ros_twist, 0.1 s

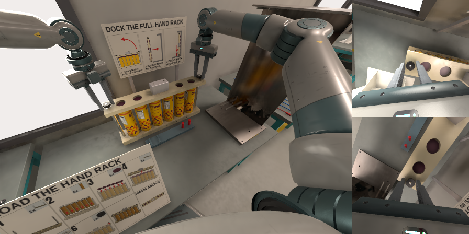R 739 -284 283, 0 0 -100, 75 66 0, 39. L 583 203 282, 0 0 -100, 64 -77 0, 39. Base. Camera 134 -16 624, 66 -14 -73, -21 -98 0

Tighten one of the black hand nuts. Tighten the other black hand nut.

right_twist: {linear: {x: -0.004, y: -0.004, z: -0.003}, angular: {x: -0.02, y: 0.02, z: 2.11}}
right_gripper: {position: 0.039}
left_twist: {linear: {x: -0.001, y: 0.001, z: 0.006}, angular: {x: 0.02, y: 0.02, z: 2.16}}
left_gripper: {position: 0.039}
cmd_vel: {linear: {x: 0.000, y: 0.000}, angular: {z: 0.00}}
